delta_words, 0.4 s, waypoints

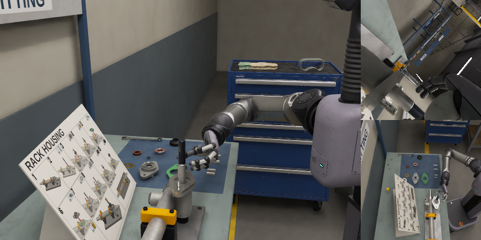R 15 395 865, -85 15 -50, 50 -4 -87, 47, tips 13 9 105, 20 69 105, 5 69 105, -8 33 56. Base. Camera 572, 0 31 95, 100 1 0

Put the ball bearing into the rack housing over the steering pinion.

R left 1 up 13 away 26 tipaway 7 ccw 4 tipright 8 open 4t500498500i500502500m500502500r500500500 B500500500
